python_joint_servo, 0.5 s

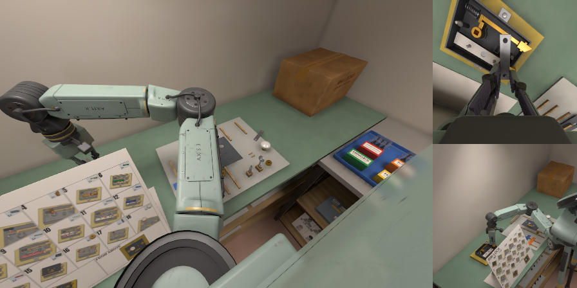R joints 33 99 -80 103 -79 98 -141, 688 164 103, 0 0 -100, 55 -84 0, 17. Torso joints 614. Base. Head -30 48. Camera 225 -39 542, 58 -34 -74, -50 -87 0
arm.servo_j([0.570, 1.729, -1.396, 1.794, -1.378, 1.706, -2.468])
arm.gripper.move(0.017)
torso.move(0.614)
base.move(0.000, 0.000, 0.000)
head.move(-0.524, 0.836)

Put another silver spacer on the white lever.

arm.servo_j([0.536, 1.753, -1.419, 1.780, -1.361, 1.672, -2.063])
arm.gripper.move(0.012)
